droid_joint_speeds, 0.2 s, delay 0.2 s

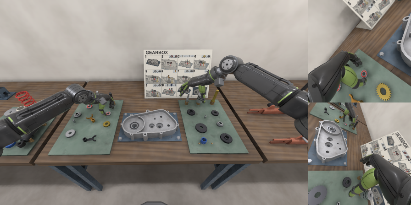R joints 82 44 -77 75 102 -64 -34, 585 -196 123, 0 0 -100, 50 87 0, 96, tips 15 -12 123, 21 106 124, 4 106 125, -13 107 122, -28 104 102. L joints 65 52 -71 88 64 -53 18, 584 259 28, 0 0 -100, -94 33 0, 45, tips 15 -17 124, 23 -77 126, 6 -77 125, -10 -40 66, -21 -39 59. Torso joints 330. Base. Head 0 43. Camera 106 0 536, 73 0 -68, 0 -100 0

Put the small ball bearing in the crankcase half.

[0.00, 0.00, 0.00, 0.00, 0.00, 0.00, 0.00, 0.00, 0.000, 0.000, 0.000, 0.000, 0.000, 0.000, 0.000, 0.000, 0.000, 0.000, 0.000, 0.000, 0.000, 0.000, 0.000, -0.05, 0.07, 0.00, 0.08, -0.02, 0.03, 0.02, 0.53, 0.000, 0.000, 0.000, 0.000, 0.000, 0.000, 0.000, 0.000, 0.000, 0.000, 0.000, 0.000, 0.000, 0.000, 0.000, 0.000, 0.000, 0.000, 0.00, 0.00, 0.00]
